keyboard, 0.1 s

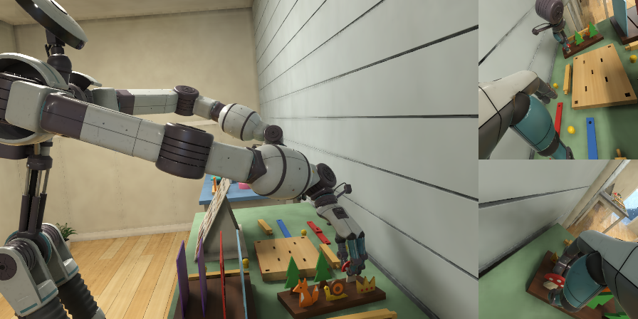R 267 428 1006, 0 100 0, 27 0 -96, 30, tips 21 32 153, 30 83 154, 6 83 154. L 173 318 1489, 0 100 0, -47 0 88, 119, tips 21 14 152, 30 -130 154, 6 -130 154. Base. Camera 1252, -1 11 99, 100 9 0

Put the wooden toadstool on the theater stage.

R> x3 thumb 0 3 0 index 0 -2 0 middle 0 -3 0
